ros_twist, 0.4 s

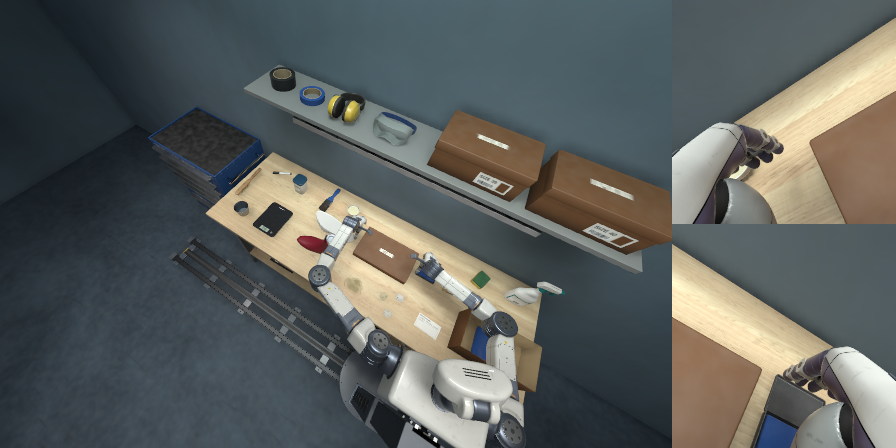R 609 150 120, 1 9 -100, 100 -8 0, 96, tips 15 -12 123, 21 103 125, 4 106 125, -12 107 122, -27 102 104. L 616 536 119, 0 -8 -100, -100 -3 1, 96, tips 15 12 123, 21 -106 124, 4 -106 126, -13 -107 122, -28 -103 103. Base. Camera -62 363 1342, 45 22 -87, 51 -86 5

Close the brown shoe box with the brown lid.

right_twist: {linear: {x: -0.006, y: 0.002, z: -0.111}, angular: {x: 0.00, y: 0.00, z: 0.00}}
right_gripper: {position: 0.096}
right_thumb: {thumb_x: 0.000, thumb_y: 0.000, thumb_z: 0.000}
right_index: {index_x: 0.000, index_y: 0.000, index_z: 0.000}
right_middle: {middle_x: 0.000, middle_y: 0.000, middle_z: 0.000}
right_ring: {ring_x: 0.000, ring_y: 0.000, ring_z: 0.000}
right_little: {little_x: 0.000, little_y: 0.000, little_z: 0.000}
left_twist: {linear: {x: -0.003, y: -0.012, z: -0.113}, angular: {x: 0.00, y: 0.00, z: 0.00}}
left_gripper: {position: 0.096}
left_thumb: {thumb_x: 0.000, thumb_y: 0.000, thumb_z: 0.000}
left_index: {index_x: 0.000, index_y: 0.000, index_z: 0.000}
left_middle: {middle_x: 0.000, middle_y: 0.000, middle_z: 0.000}
left_ring: {ring_x: 0.000, ring_y: 0.000, ring_z: 0.000}
left_little: {little_x: 0.000, little_y: 0.000, little_z: 0.000}
cmd_vel: {linear: {x: 0.000, y: 0.000}, angular: {z: 0.000}}
